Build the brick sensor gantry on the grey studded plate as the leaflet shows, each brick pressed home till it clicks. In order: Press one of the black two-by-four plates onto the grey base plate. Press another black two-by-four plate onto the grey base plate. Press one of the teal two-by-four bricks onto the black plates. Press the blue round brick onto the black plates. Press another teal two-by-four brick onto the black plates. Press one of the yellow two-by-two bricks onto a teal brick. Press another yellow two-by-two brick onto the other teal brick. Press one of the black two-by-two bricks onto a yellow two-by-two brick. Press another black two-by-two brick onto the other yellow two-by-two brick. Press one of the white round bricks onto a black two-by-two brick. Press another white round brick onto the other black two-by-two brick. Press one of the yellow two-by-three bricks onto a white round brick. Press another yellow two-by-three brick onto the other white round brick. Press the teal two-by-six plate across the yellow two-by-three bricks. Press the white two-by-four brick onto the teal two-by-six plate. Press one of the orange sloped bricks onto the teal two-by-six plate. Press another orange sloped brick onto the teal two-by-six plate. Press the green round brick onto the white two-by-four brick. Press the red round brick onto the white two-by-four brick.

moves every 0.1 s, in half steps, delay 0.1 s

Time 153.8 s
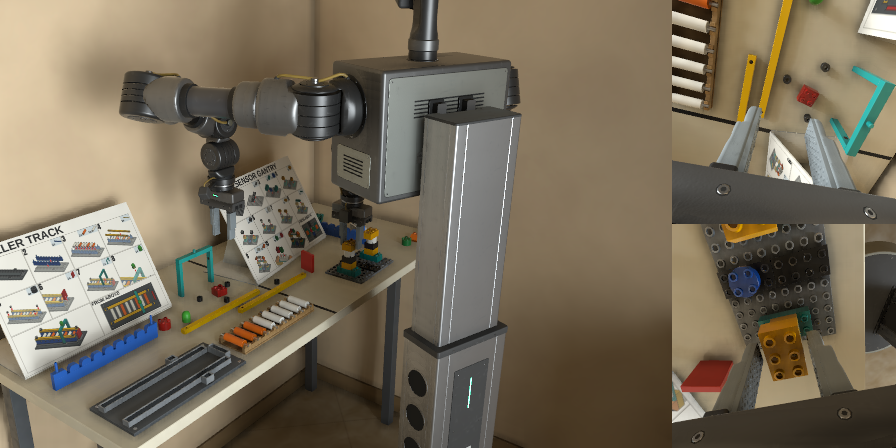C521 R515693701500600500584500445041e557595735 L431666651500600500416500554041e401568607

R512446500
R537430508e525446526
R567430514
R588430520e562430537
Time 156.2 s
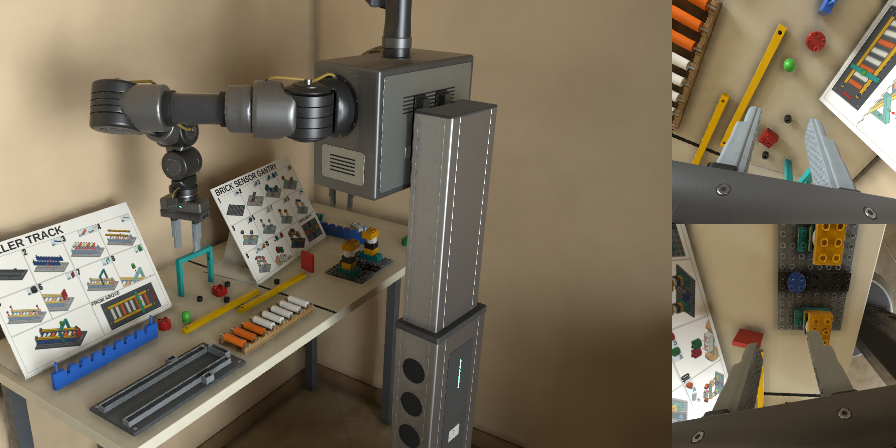C521 R504666713500600501596500470041e528571762 L411666628500600500404500529041e394568577

B528502563
B525501555
R504498499 B520501543
R506498501 B514501531
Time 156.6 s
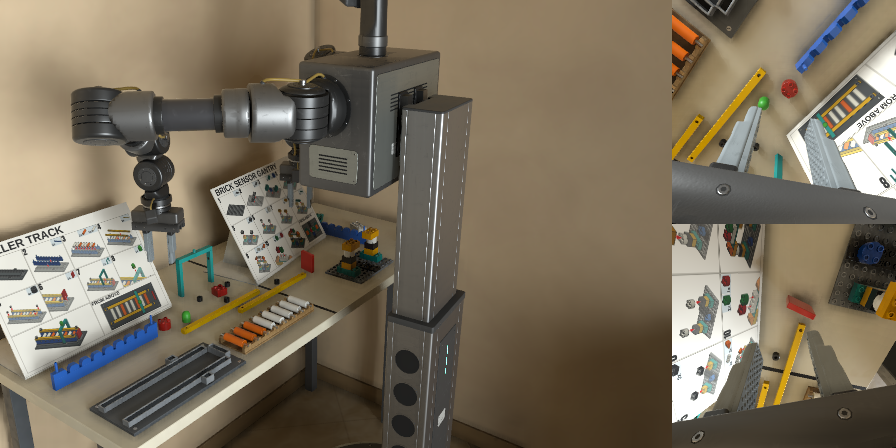C521 R472666710500600501600500491041e484571763 L399666608500600500400500508041e394568553

B507500517
R505500503 L503498505
hold
L504498503
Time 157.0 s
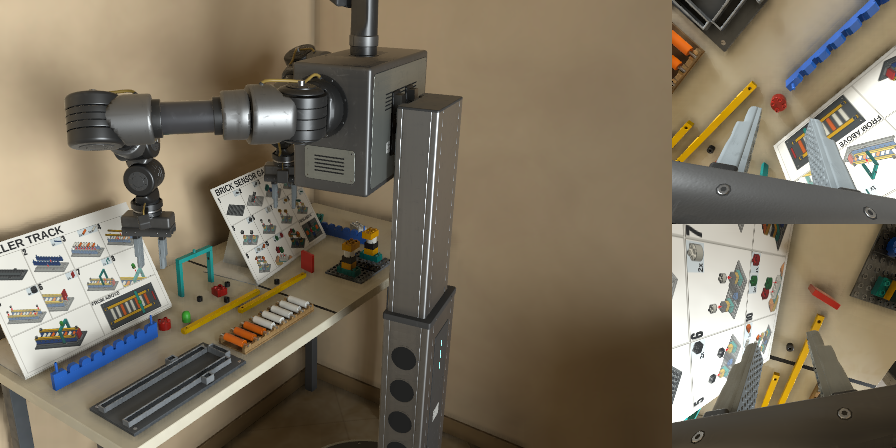C521 R466666709500600501600500495041e479571762 L398666603500600500400500504041e394568550

hold
hold
hold
hold
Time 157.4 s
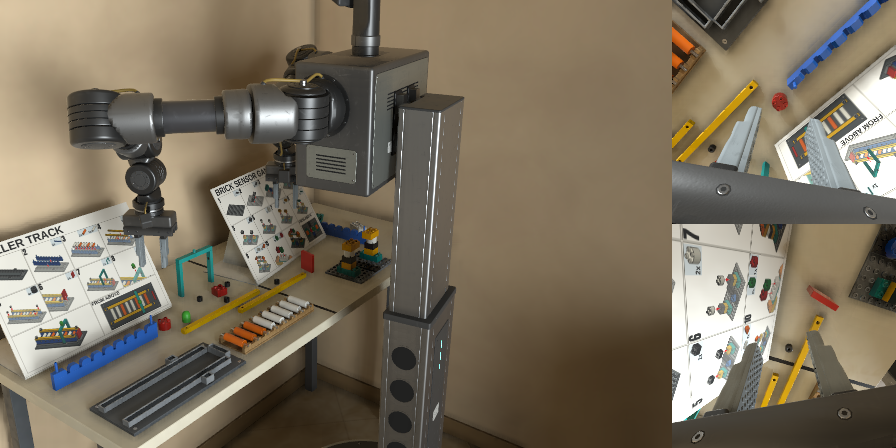C521 R467666709500600501600500495041e479571762 L398666604500600500400500504041e394568550

hold
R503482517
R503466537
R504476570
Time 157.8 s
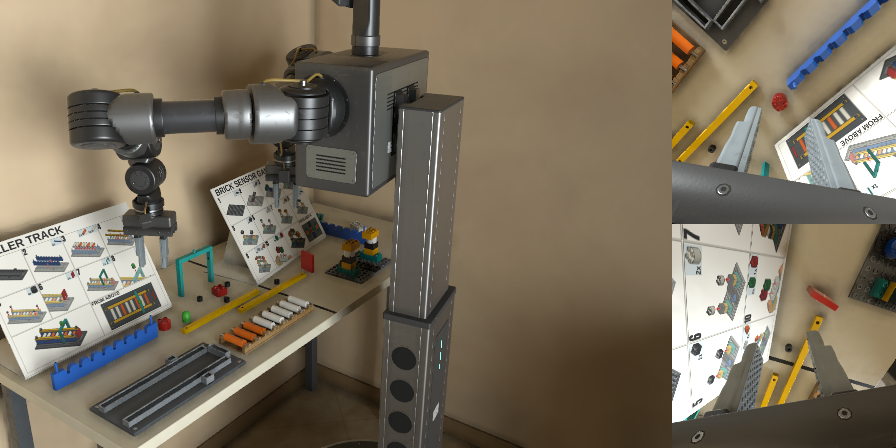C521 R467665710500600501600500495041e480570763 L398666603500600500400500504041e394568550

R511500596
R523516617
R535520619e616504561
R546520616e616502552
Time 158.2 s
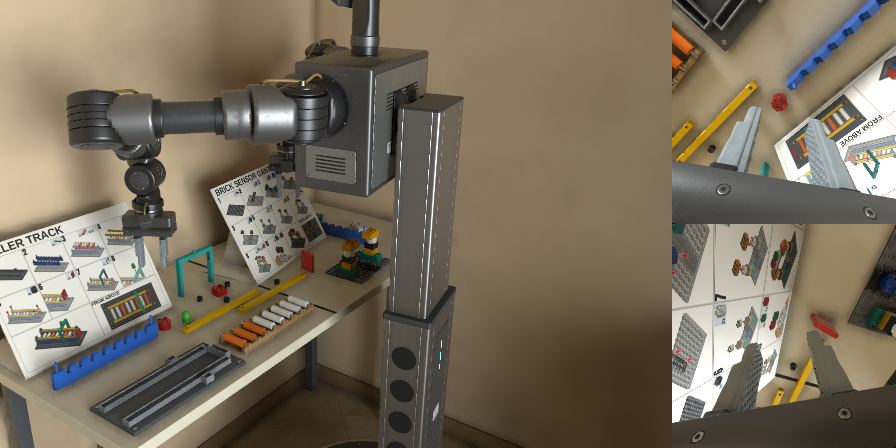C521 R469663727500600500600500495041e496568774 L398666603500600500400500504041e394568550

R551518610
R558518608
R561520609500502500500
R559524608
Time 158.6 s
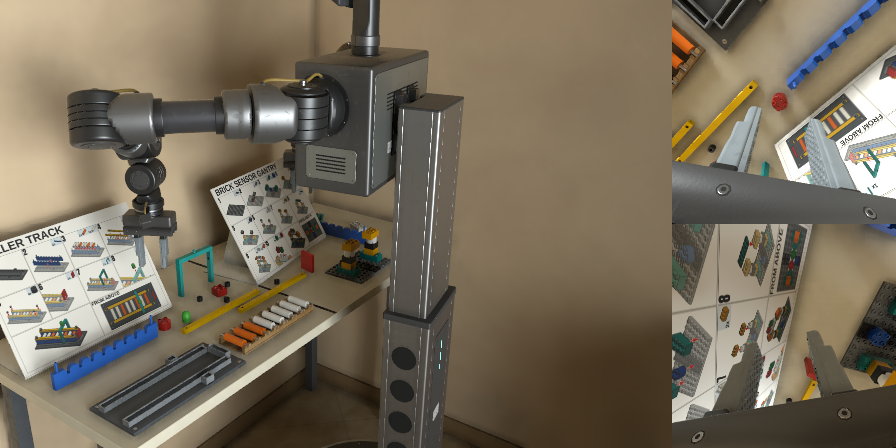C521 R480668752500600500600500495041e526570785 L398666603500600500400500504041e394568550

R555526609
R547530612e573502505
R536534614
R519538614
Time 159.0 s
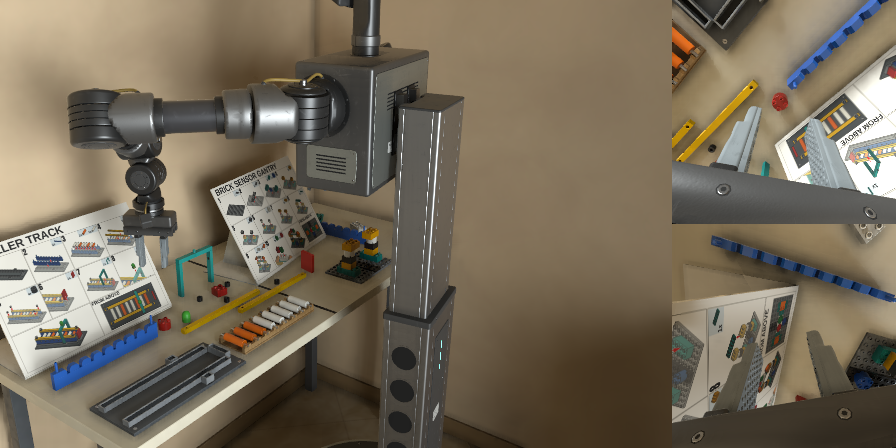C521 R489672771500600500600500494041e539571786 L399666604500600500400500504041e394568550

R509544614
R497550614
R489556612
R483564603
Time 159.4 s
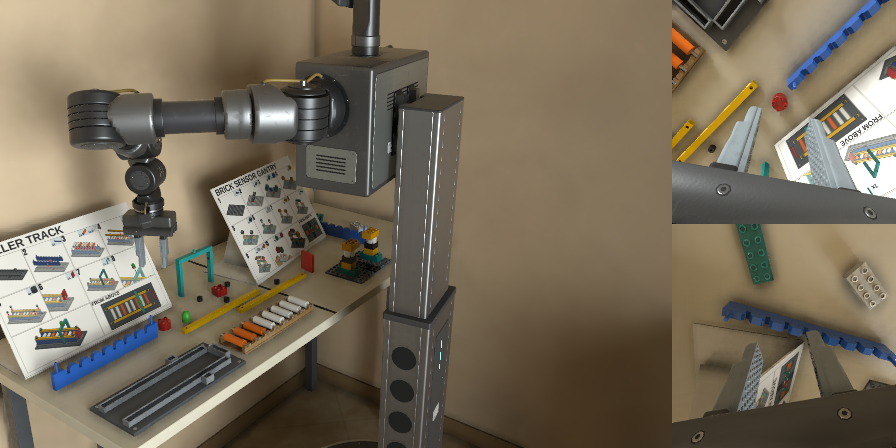C521 R491682797500600499600500494041e537576785 L398666604500600500400500504041e394568550

R482574590
R486586560
R489588533
R494574509
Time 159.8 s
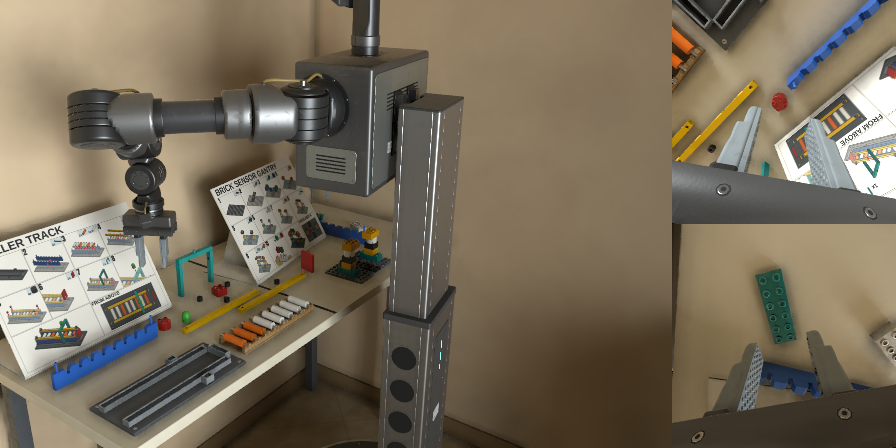C521 R489697812500600499600500495041e524588782 L398666604500600500400500504041e394568550

R498554502
R498528498
hold
hold
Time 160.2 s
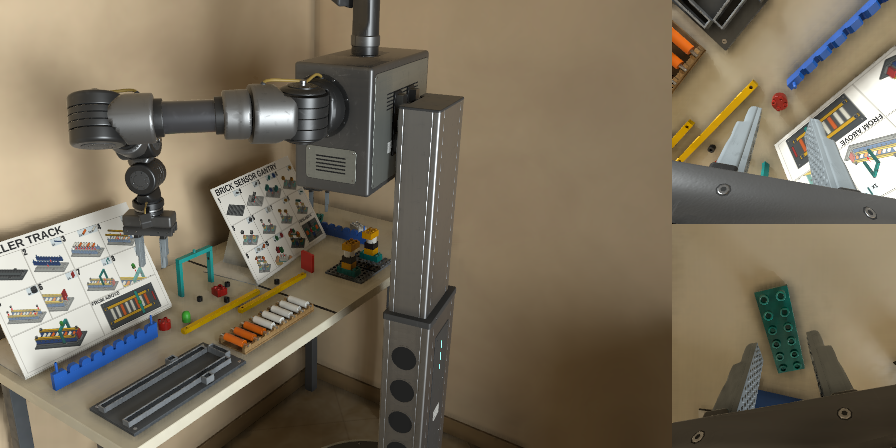C521 R488707813500600500600500495041e520594780 L398666604500600500400500504041e394568550

R500500498
hold
R500510500500502500500
R498526502
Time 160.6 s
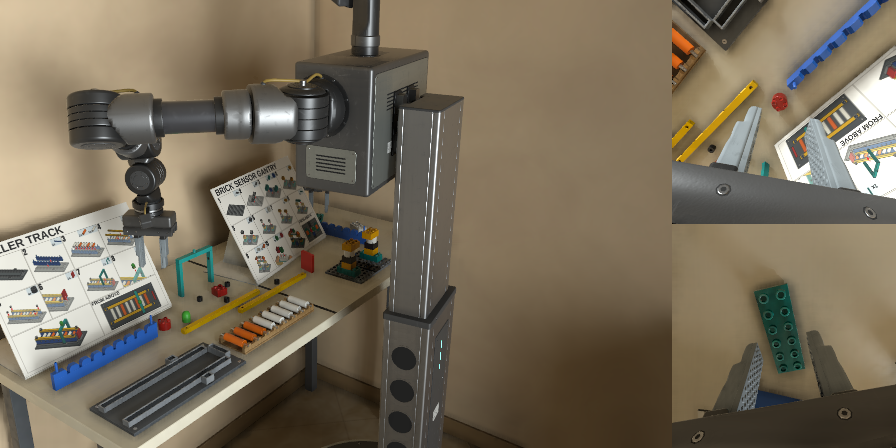C521 R488707813500600500600500494041e520594780 L398666604500600500400500504041e394568550

R496534501
R498530500
R500518500
hold
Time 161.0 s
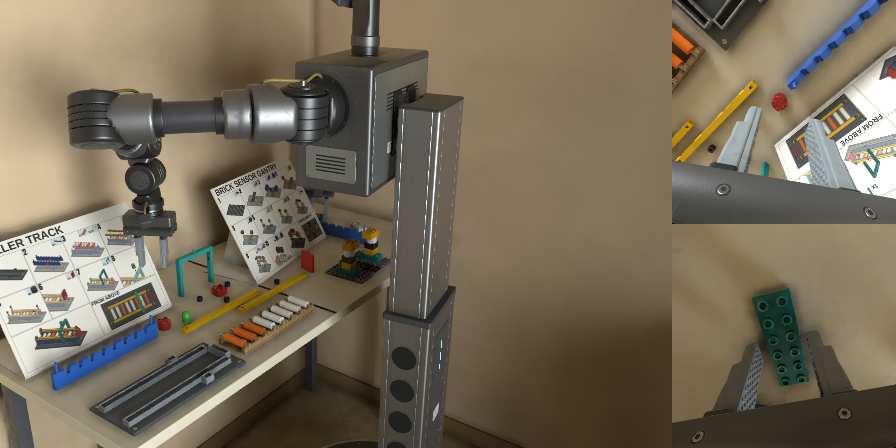C521 R488713813500600500600500494041e517599778 L398666604500600500400500504041e394568550

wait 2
R500500500
R500500500500500500460
R500500500
hold
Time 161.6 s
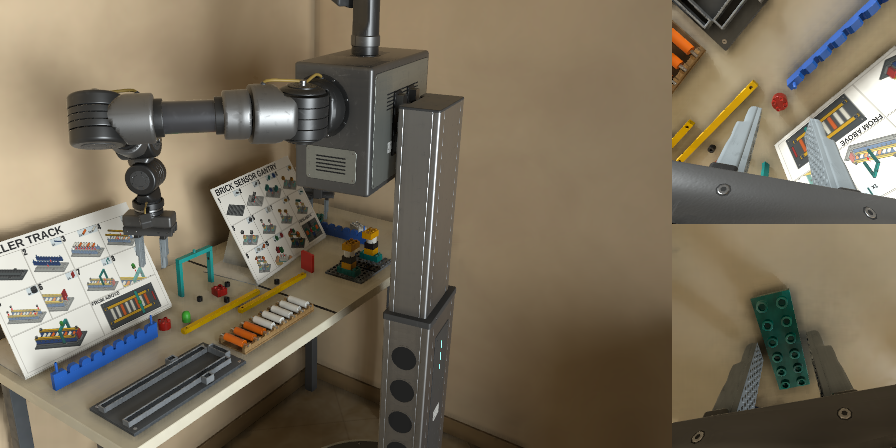C521 R488713813500600500600500494041e517600777 L398666604500600500400500504041e394568550

hold
hold
hold
hold
hold
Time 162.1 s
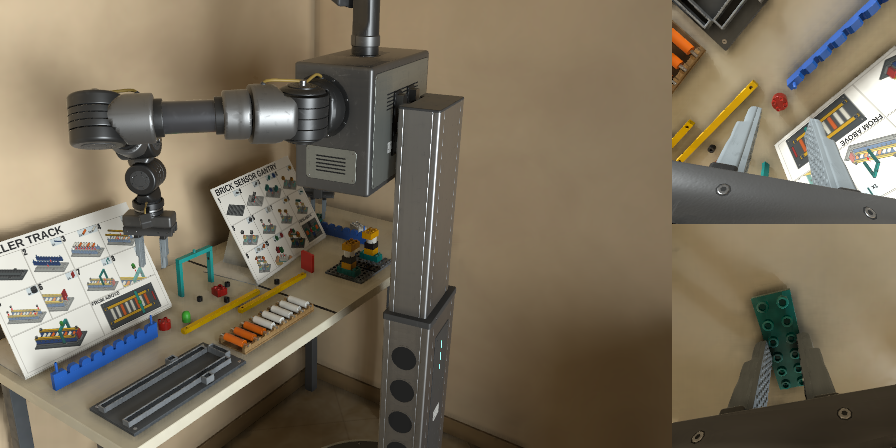C521 R488713813500600500600500494025e517600777 L398666604500600500400500504041e394568550

R500494500
R500470500
R500440498500502500500e523442525
R504412489500506500500e540416533
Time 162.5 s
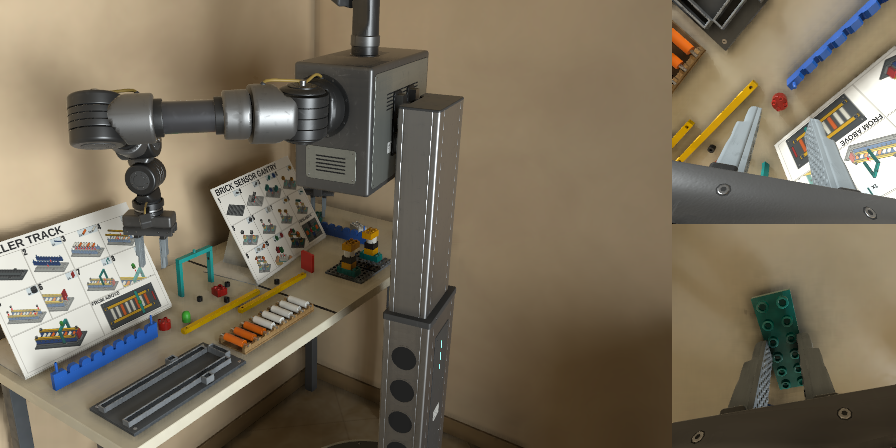C521 R488710813500600500600500494025e518598778 L398666604500600500400500504041e394569550

R511398476498512500500e557412532
R525408448498516500500
R534426421498518500500
R535444399500518500500
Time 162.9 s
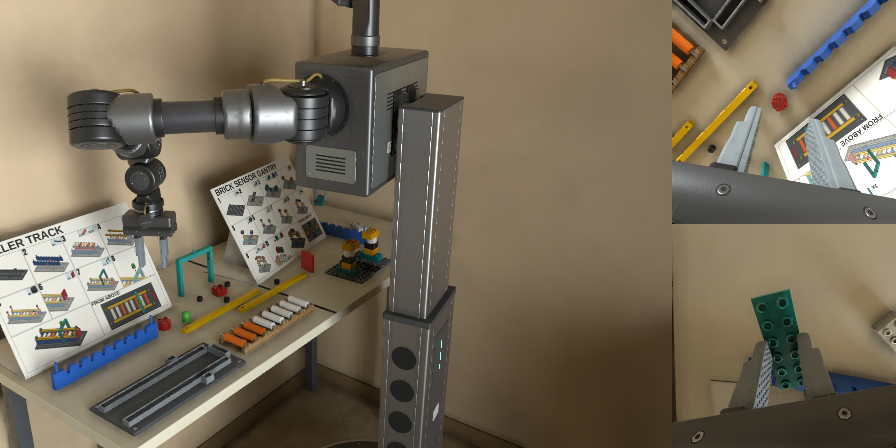C521 R491692807500600500599500485025e529582784 L398666603500600500400500504041e394569550

R525456387498520500500
R510466382498522500500
R496472381498522498500
R482476378498522498500e482496500
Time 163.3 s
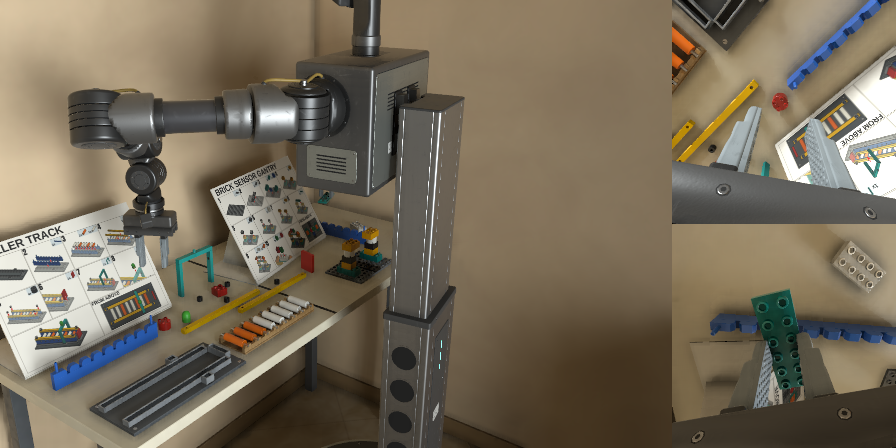C521 R495683785499600501596501472025e543576786 L399666604500600500400500504041e394568550

R472478380498520500500e455498499
R467478381498520500500e439500498
R467478383498520500500e427502495
R467474383498518500500
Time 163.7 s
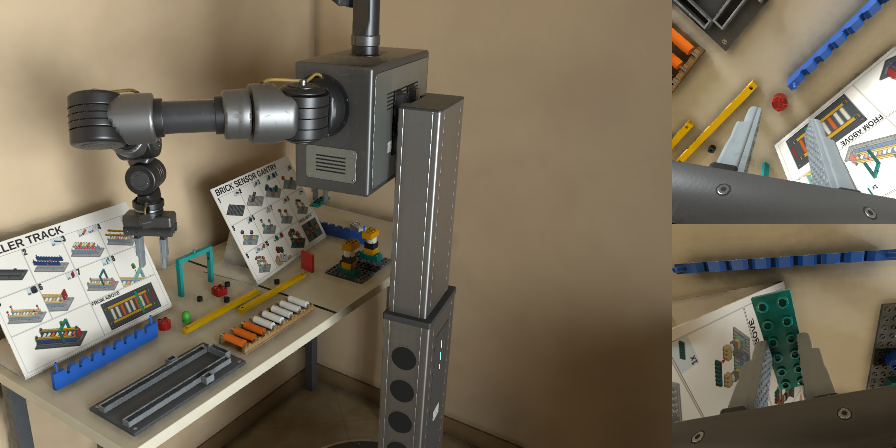C521 R490679762500600500591500459025e537576785 L398666604500600500400500504041e394569550

R470472386500516500500
R475472393500514500500
R483476405498510500500
R489494432
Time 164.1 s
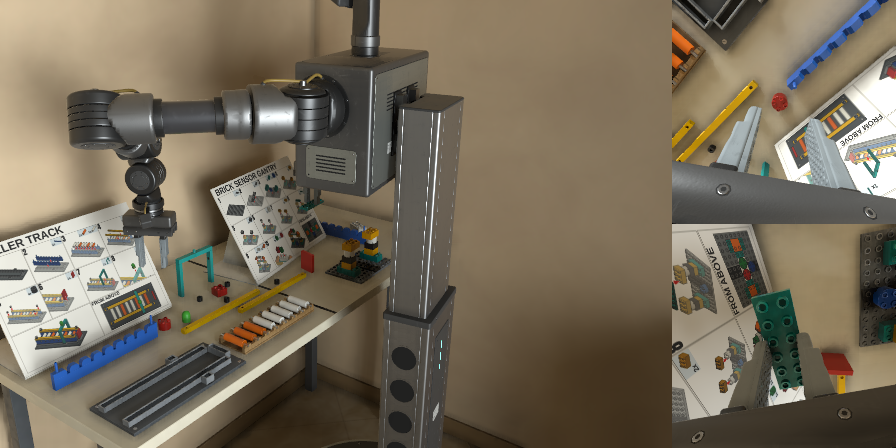C521 R484673738500600500586501449025e516576782 L398666603500600500400500504041e394569550

R495510462
R499514484
hold
hold
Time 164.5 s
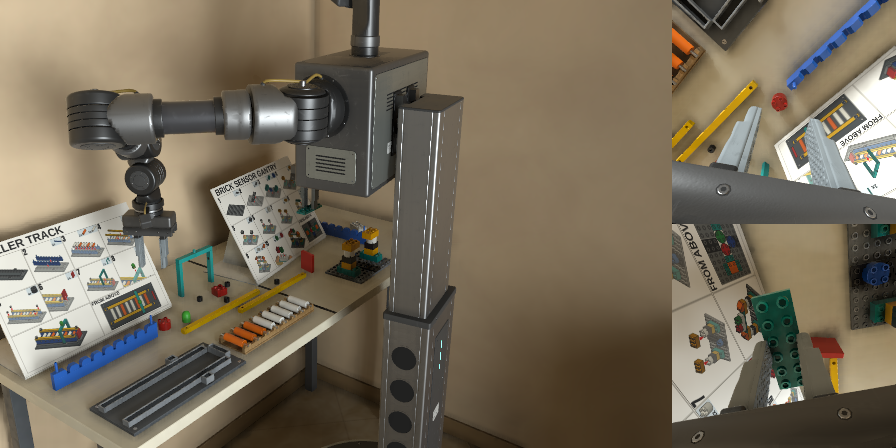C521 R483674733500600500586500448025e511578780 L398666604500600500400500504041e394569550

R500500500
R500500500
B496500500
B486500501
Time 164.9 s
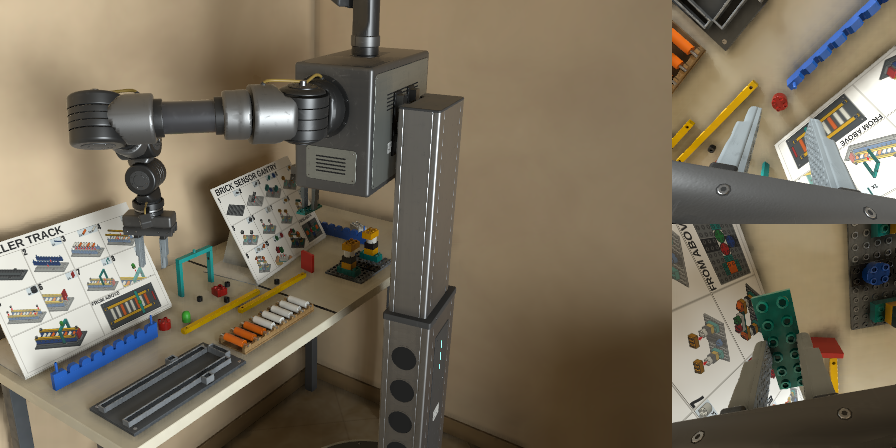C521 R484675733500600499586500448025e511578780 L399666603500600500400500504041e395569550

B471500502
B457500502
B447500502
B442500503
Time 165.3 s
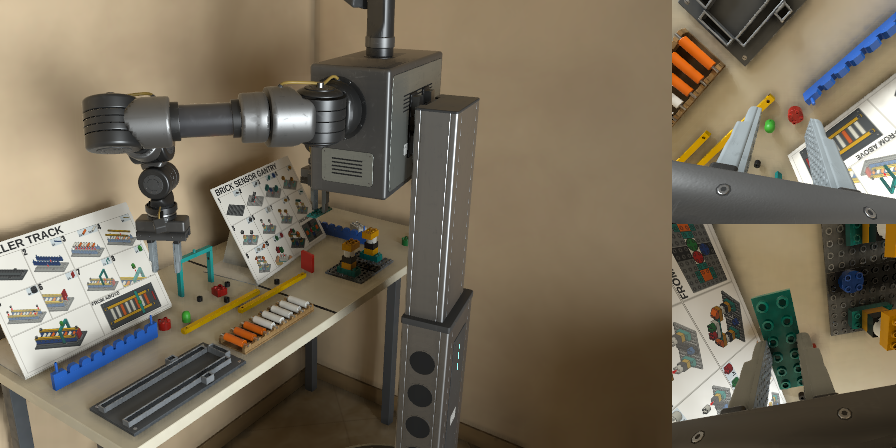C521 R494675727500600499586499449025e520578775 L410667597500600499400500503041e405569545

B442500504
B448500504
B457500503
B469500502
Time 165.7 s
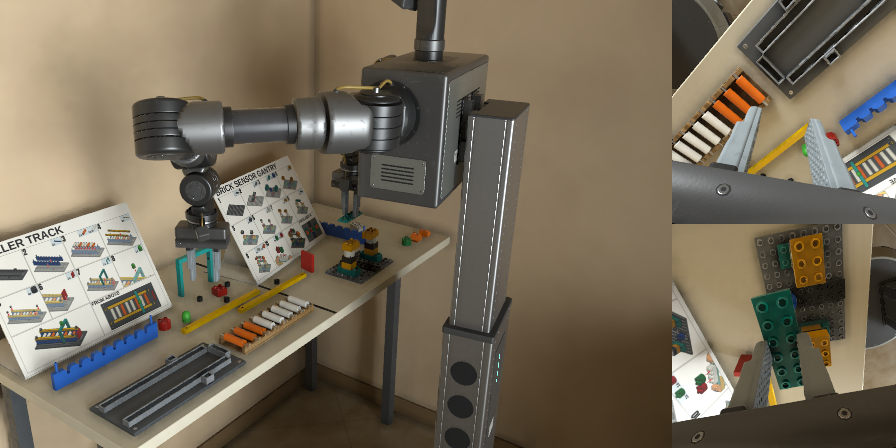C521 R518674715499600500587500450025e544578763 L435666584499600500400499502041e432569531

B484500501
hold
R493502503500500498500
hold
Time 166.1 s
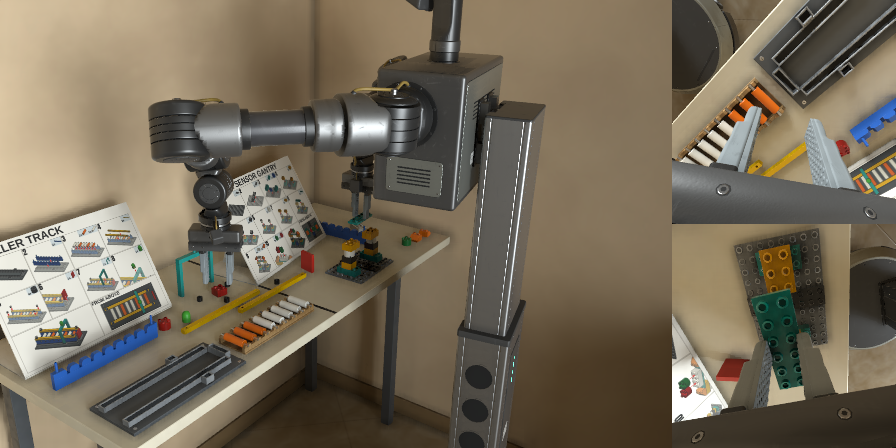C521 R521674714500600500587500450025e547578762 L439666583500600500400500502041e435569529

hold
hold
hold
hold
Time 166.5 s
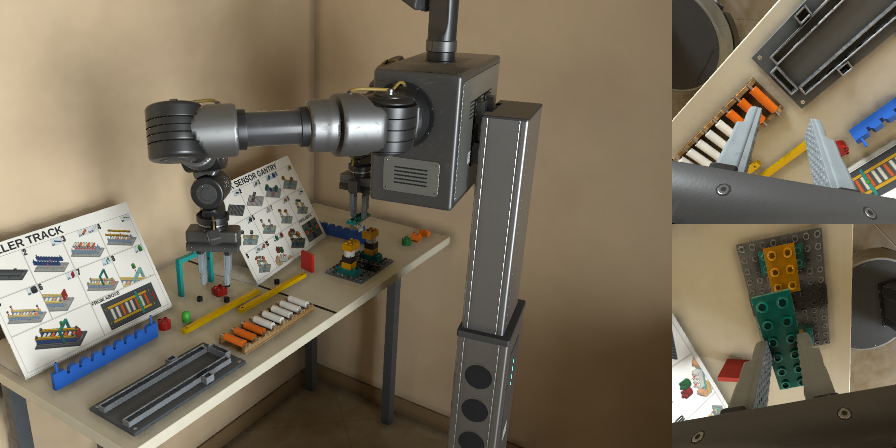C521 R521674713500600500587500450025e547578762 L439666582500600500400500502041e435569529

R498502502
hold
hold
R509520496500504500500
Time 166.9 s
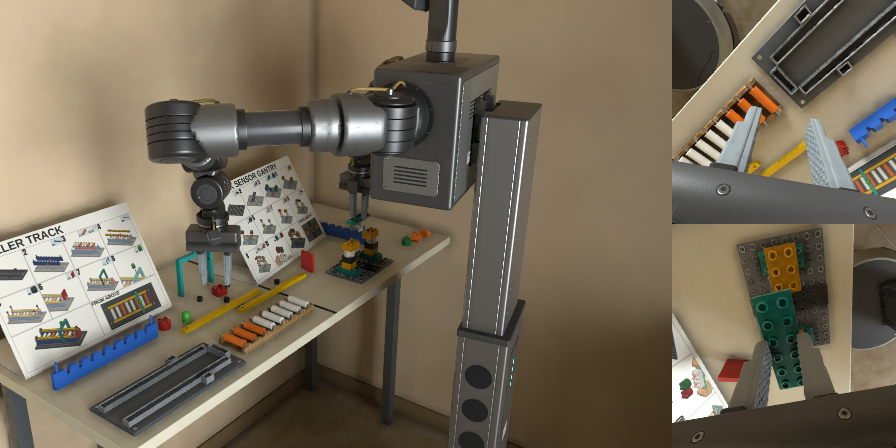C521 R520675714500600500587500450025e547578762 L438666583500600500400500502041e435569529

R516540493500508500500
R515552495500510500500
R506546499
R502528500
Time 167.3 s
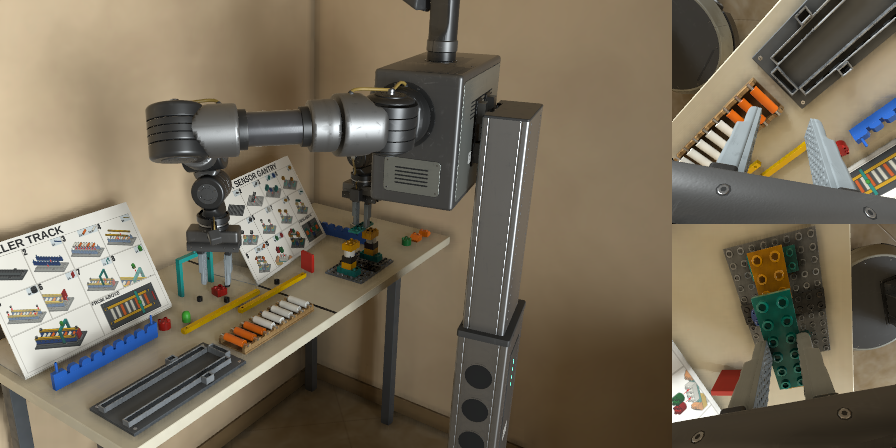C521 R523683713500600500584499446025e547585761 L438666583500600500400500502041e435569529

hold
R500500498
hold
hold
